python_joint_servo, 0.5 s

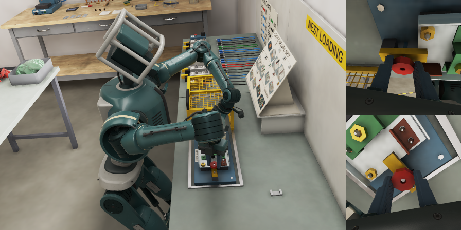R joints 112 18 -121 120 -82 59 -153, 333 -45 75, 0 0 -100, 93 -38 0, 33. L joints 103 44 -120 112 111 -86 46, 323 217 74, -44 12 -89, -25 -97 -1, 32. Torso joints 379. Base. Camera 381 -1114 986, -15 84 -52, 99 11 -11
right.servo_j([1.947, 0.306, -2.120, 2.089, -1.438, 1.027, -2.679])
right.gripper.move(0.033)
left.servo_j([1.793, 0.772, -2.099, 1.951, 1.943, -1.496, 0.795])
left.gripper.move(0.032)
torso.move(0.379)
base.move(0.000, 0.000, 0.000)

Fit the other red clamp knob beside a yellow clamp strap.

right.servo_j([1.950, 0.291, -2.145, 2.078, -1.431, 1.001, -2.302])
right.gripper.move(0.001)
left.servo_j([1.780, 0.767, -2.102, 1.945, 1.934, -1.480, 0.795])
left.gripper.move(0.000)
